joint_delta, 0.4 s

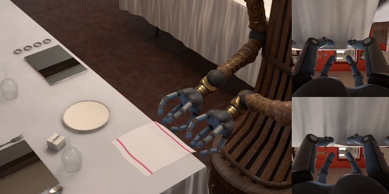R joints 6 -24 -23 116 -39 -27 -13, 604 -98 756, 94 1 -34, 23 71 67, 65, tips 0 -42 179, 42 0 179, 0 42 178, -42 0 178. L joints 34 63 -141 115 -26 -96 75, 604 86 756, 94 1 -34, -24 71 -66, 65, tips 0 42 179, 42 0 179, 0 -42 179, -42 0 178. Torso joints 315. Camera 1600 1093 2076, -47 -64 -61, -80 60 -1

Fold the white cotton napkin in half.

R501510499492502498501501t500500500i500500500m500500500r500500500 L500501504494503508500501t500500500i500500500m500500500r500500500
